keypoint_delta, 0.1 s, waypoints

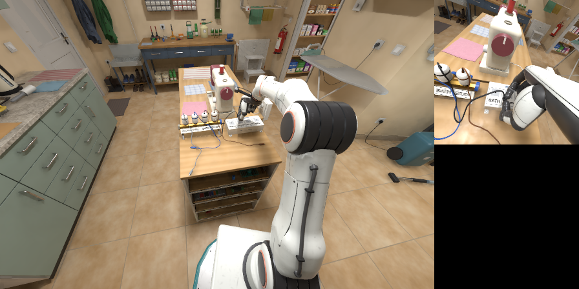R 136 547 726, -26 96 -7, 10 10 99, 0, tips 24 52 155, 26 78 157, 10 64 89, -14 61 79, -31 59 72. Camera 686, 0 74 68, 100 0 0

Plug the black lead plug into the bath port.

R501507508483497503484496512t501508497i502492496m500500500r500500500l501500501
